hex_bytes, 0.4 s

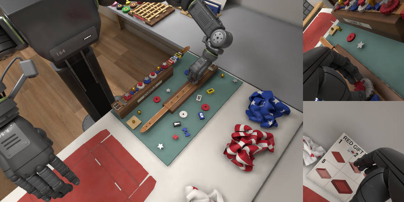R -198 322 92, 0 100 0, 67 0 -74, 81, tips 13 -10 103, 18 89 104, 3 89 105, -11 90 102, -24 88 86. L 139 656 555, 0 100 0, 87 0 50, 17, tips 12 -23 104, 20 -51 105, 6 -54 106, -8 -34 52, -18 -33 47. Base. Camera 723, -8 83 55, 100 9 0

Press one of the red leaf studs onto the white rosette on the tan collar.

8008008008008008000008008008008008008008008008008008008008008008007C97CB765802804714CAE8078328048017EF8077FD7CB8118008008007FB80180A800800800
